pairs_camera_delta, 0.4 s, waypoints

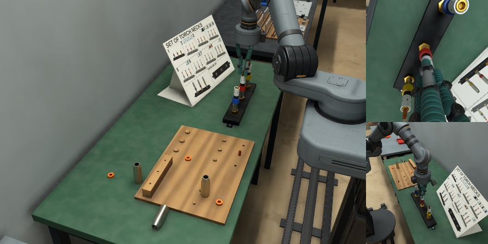R 257 -211 1564, 1 81 58, -69 43 -59, 16. Base. Camera 892, 0 -82 -58

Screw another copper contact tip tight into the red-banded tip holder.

position x=+0 y=+0 z=+0 rotation rx=+0.0 ry=-43.9 rz=-31.3 | base forward=+0 left=+0 turn_left=+0.0
